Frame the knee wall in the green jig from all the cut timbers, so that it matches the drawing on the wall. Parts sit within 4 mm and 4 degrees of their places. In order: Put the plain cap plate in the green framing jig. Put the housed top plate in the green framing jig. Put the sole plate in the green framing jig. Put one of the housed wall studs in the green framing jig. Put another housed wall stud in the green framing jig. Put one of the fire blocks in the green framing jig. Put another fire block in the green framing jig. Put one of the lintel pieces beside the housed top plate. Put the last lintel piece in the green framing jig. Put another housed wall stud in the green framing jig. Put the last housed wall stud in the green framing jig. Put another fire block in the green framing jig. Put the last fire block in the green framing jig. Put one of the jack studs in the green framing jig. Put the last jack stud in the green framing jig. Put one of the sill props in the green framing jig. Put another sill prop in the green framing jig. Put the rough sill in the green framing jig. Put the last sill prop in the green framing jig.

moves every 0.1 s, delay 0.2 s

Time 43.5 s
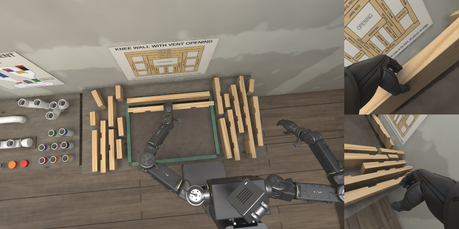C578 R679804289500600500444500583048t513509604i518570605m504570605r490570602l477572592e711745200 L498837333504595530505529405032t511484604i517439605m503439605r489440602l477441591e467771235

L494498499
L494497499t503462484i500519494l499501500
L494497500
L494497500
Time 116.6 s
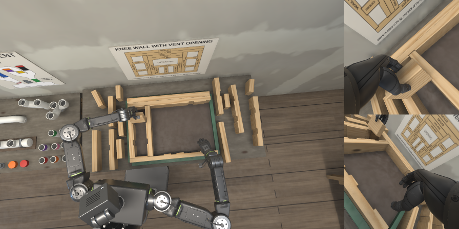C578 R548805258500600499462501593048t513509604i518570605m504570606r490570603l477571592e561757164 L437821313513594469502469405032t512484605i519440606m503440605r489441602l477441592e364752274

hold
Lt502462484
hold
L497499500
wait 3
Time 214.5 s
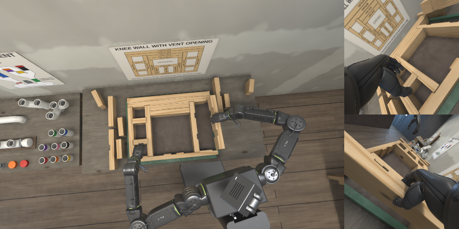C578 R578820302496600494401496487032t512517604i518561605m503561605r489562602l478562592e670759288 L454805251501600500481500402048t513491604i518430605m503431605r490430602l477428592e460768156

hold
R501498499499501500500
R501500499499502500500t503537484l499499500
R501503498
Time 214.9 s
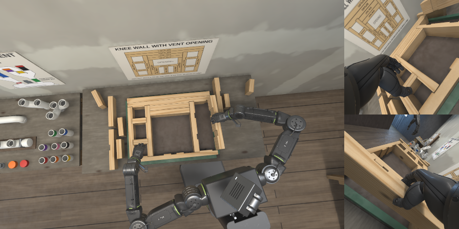C578 R578820302496600494401495487032t512517604i518561605m503561605r489562602l478562592e671759288 L454805251501600500481500402048t513491604i518430605m503431605r490430602l477428592e460768156

R500507498
R500509499
R500510499
R501510499
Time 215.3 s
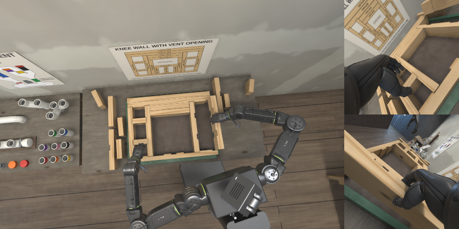C578 R578822302496600493401495489032t512517604i518561605m503561605r489562602l477562592e670759288 L454805251501600500481500402048t513491604i518430605m503431605r490430602l477428592e460768156

R501509500
R502506501
R501503502
R501500503
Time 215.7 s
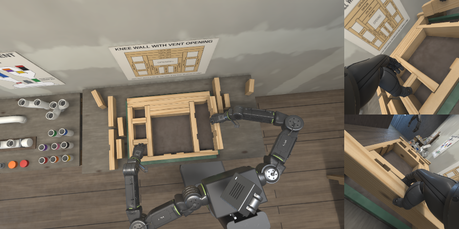C578 R578826302496600493401495489032t512517604i518561605m503561605r489562602l477562592e670761288 L454805251501600500481500402048t513491604i518430605m503431605r490430602l477428592e460768156

R500499503
R500500501501500500500t504537484l500498500
R500503500502500501500
R500505499503500501500
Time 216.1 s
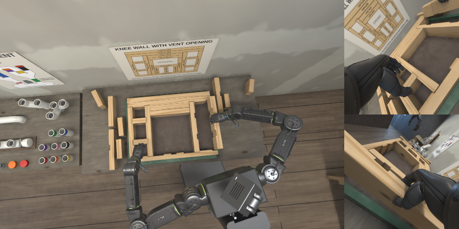C578 R578828303496600493401495489032t513517604i519561605m503561605r489562602l477562592e669762289 L454805251501600500481500402048t513491604i518430605m503431605r490430602l477428592e460768156

R501506498504500501500e498498501
R501506498504501500500
R501506498503501500500
hold
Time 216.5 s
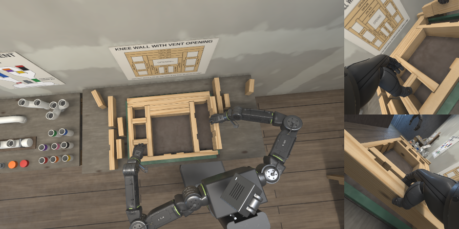C578 R577829303495600496401494488032t514517604i519561605m504561605r489561602l477561592e669763289 L454805251501600500481500402048t513491604i518430605m503431605r490430602l477428592e460768156

R501501499501500500500
hold
hold
Rm500489497l501498499
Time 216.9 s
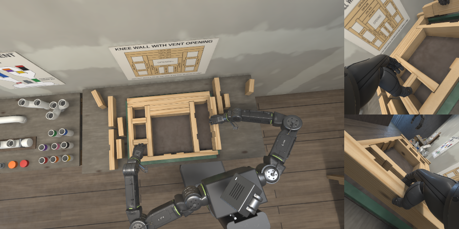C578 R577831302495600499401495488032t514517604i519561605m504561605r489561602l477561592e669762289 L454805251501600500481500402048t513491604i518430605m503431605r490430602l477428592e460768156

hold
R500503500
R500510498499501500500
R498518497
R496522498
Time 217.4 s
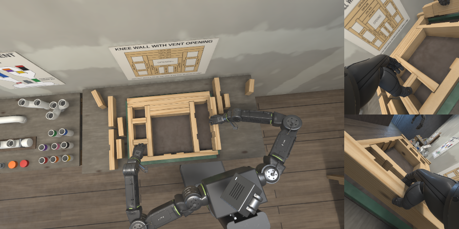C578 R577833301495600498401495488032t514517604i519561605m503561605r489561602l478561591e668763289 L454805251501600500481500402048t513491604i518430605m503431605r490430602l477428592e460768156

R494519498
R494511497500500500500
R495505497
R496502497
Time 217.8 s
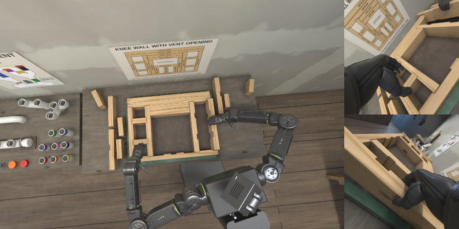C578 R575840302495600498401495489032t513517604i519561605m503561606r489561602l478561591e666766290 L454805251501600500481500402048t513491604i518430605m503431605r490430602l477428592e460768156

R496503497
R497506498500500500500
R498509498
R499510497500500499500
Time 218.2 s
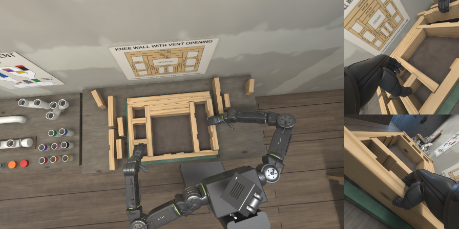C578 R574842301496600498401495489032t512516604i518560605m503561606r489561602l478561591e664767291 L454805251501600500481500402048t513491604i518430605m503431605r490430602l477428592e460769156

R499510498501500498500
R499510499501500496500e487499506
R500509499501500495500i498480494r501496499l499498500
R500505499501500495500
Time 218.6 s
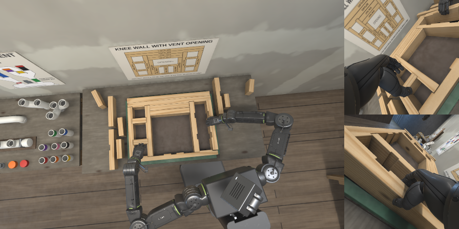C578 R574846301499600498401499489032t513516604i518560605m503561606r489561602l478561591e661768293 L454805251501600500481500402048t513491604i518430605m503431605r490430602l477428592e460769156

R501502498501500495500
R501499497500500495500
R502500497500500498500
R504501497499501503500
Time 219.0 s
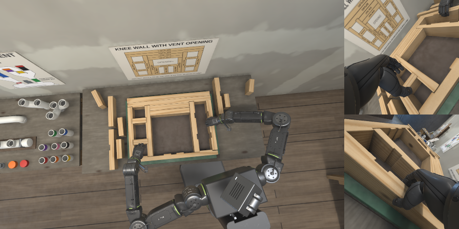C578 R574848301505600499401505488032t512516604i516561605m503561606r490561602l477560591e658767294 L454805251501600500481500402048t513491604i518430605m503431605r490430602l477428592e460769156

R505502498500501505500
R504501499500501504500
hold
hold
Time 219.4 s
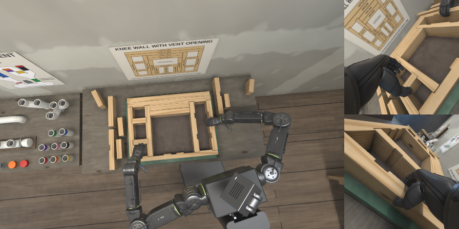C578 R574849301501600498401501488032t512516604i516561605m503561606r490561602l477561591e660768293 L454805251501600500481500402048t513491604i518430605m503431605r490430602l477428592e460769155

hold
R502501499t504530491i501484496m501491498r500497500
Rt501511498i500495499m500497499r500499500l500499500
Rt500499500i499500500m500501500r500501500l500501500
Rt500499500i499501500m500501500r500501500l500502500
R502501500t500499500i500502500m500502500r500502500l500502500
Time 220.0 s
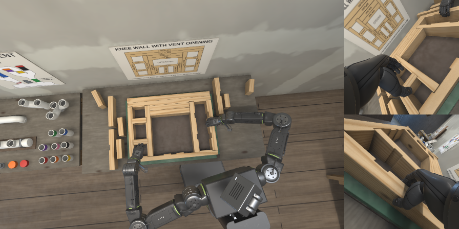C578 R574849301500600498401500489033t512516604i517562605m503562606r490562602l477561591e660769293 L454805251501600500481500402048t513491604i518430605m503431605r490430602l477428592e460768156

Rt500498500i500502500m500502500r500502500l500502500
Rt500494500i500505500m500505500r500506500l500505500
Rt501492500i501509500m500508500r500509500l500506500
R501499499t501495500i501506500m500506500r500506500
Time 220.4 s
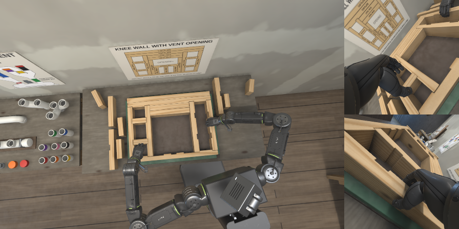C578 R575850301501600498401500489038t512514604i516565606m503565606r490564602l477564591e660769293 L454805251501600500481500402048t513491604i518430605m503431605r490430602l477428592e460768156

Rt501499500i501501500m500501500r500501500l500504500
Rt500501500m500499499
R501499499
R501497499
R501494499
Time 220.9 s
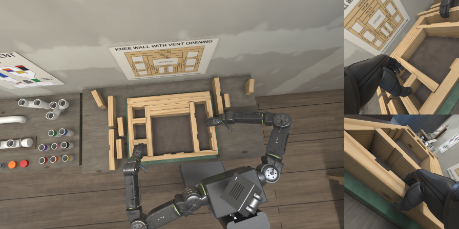C578 R575850301501600498401500489049t513508604i517570606m503570605r490571603l477571591e661769293 L454805251501600500481500402048t513491604i518430605m503431605r490430602l477428592e460768156

R501489500
R501483500
R501477500
R501468499
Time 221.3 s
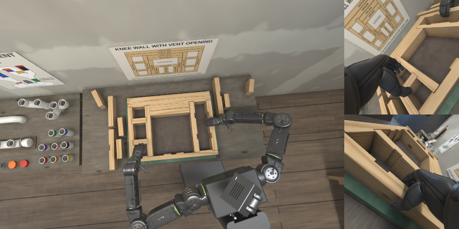C578 R575847301500600498401500489049t513508604i517570606m503570605r490570603l477572591e661768292 L454805251501600500481500402048t513491604i518430605m503431605r490430602l477428592e460768156

R502460501501500501500e510481496
R507460508e512482495
R514466518501500501500e514486491
R524478531
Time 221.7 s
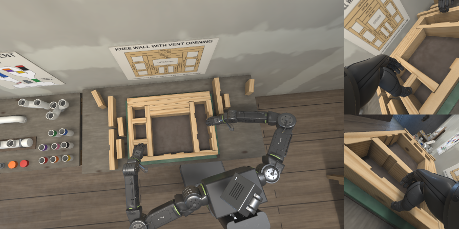C578 R575838301500600499401500489049t513508604i517570606m503570605r490570603l477572591e664764292 L454805251501600500481500402048t513491604i518430605m503431605r490430602l477428592e460768156

R532489543500501501500
R537496552
R538499555500501501500
R538500556500501501500
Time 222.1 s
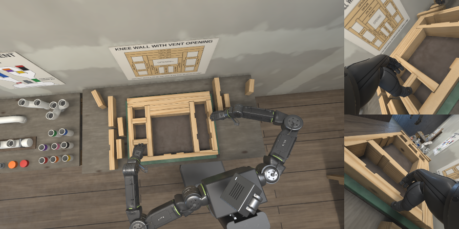C578 R583829313499600500401499490049t513508604i517570606m503570605r490570603l477572591e670762288 L454805251501600500481500402048t513491604i518430605m503431605r490430602l477428592e460769156

R538501556500502501500e495507503
R538501555500502501500
R536503552501501501500
R530509544501501501500
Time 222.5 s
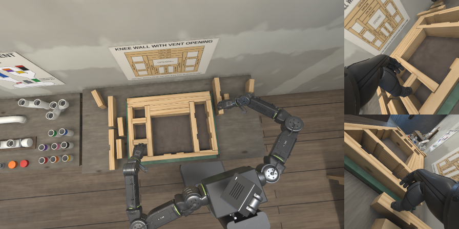C578 R595829330498600499400498491049t513508604i517570606m503570605r490570603l477572591e671765287 L454805251501600500481500402048t513491604i518430605m503431605r490430602l477428592e460769156

R523516533501501501500
R515525519
R507530508
R503527502
